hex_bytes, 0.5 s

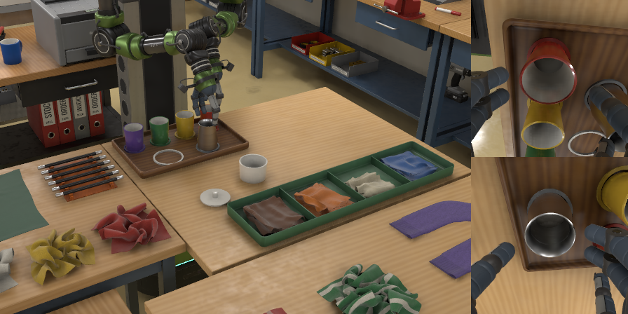R -74 882 1765, 6 100 4, -52 0 85, 67, tips 0 -43 145, 12 41 147, -12 42 146. L -72 898 1895, -7 100 -4, 51 0 -86, 78, tips 0 48 145, 12 -47 146, -12 -47 146. Base. Camera 1003, 1 50 86, 100 -1 0

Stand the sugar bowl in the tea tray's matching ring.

7E875375E7FE80A88064480079D8008008688008008698008BC82270080080080060F800800800800800800800800800800800800
